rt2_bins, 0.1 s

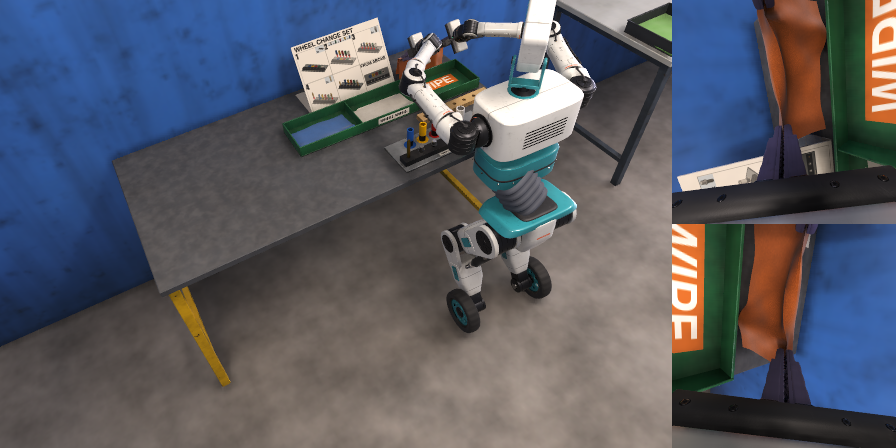R 769 -141 939, 76 2 -65, 65 2 76, 2. L 765 46 940, 76 3 -65, -65 -2 -76, 3. Base. Camera -1051 1111 2264, 62 -22 -76, -42 -90 -8

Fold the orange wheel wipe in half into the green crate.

0 123 128 127 127 130 128 255 124 128 127 128 130 128 255 128 128 128
